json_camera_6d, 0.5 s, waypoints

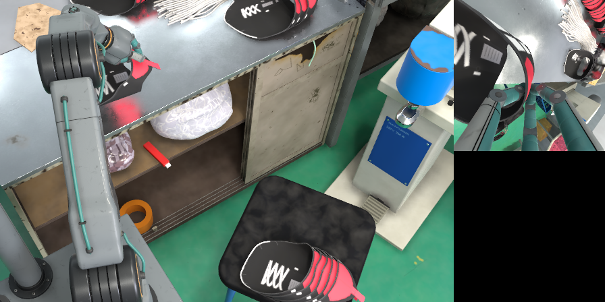R -232 -246 1537, 38 11 92, 83 -48 -28, 0, tips 0 -9 148, 5 5 148, -4 5 147. Camera 2103, 3 -54 -84
{"arm": {"position": [-0.232, -0.246, 1.537], "rotation": [-0.410, -0.871, 0.269, 0.831, -0.478, -0.283], "gripper": 0.000, "thumb": [0.000, -0.009, 0.148], "index": [0.005, 0.005, 0.148], "middle": [-0.004, 0.005, 0.147]}}

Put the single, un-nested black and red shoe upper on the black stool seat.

{"arm": {"position": [-0.121, -0.193, 1.509], "rotation": [-0.223, -0.922, 0.316, 0.868, -0.335, -0.366], "gripper": 0.048, "thumb": [0.000, 0.025, 0.123], "index": [-0.031, -0.018, 0.109], "middle": [0.030, -0.017, 0.110]}}
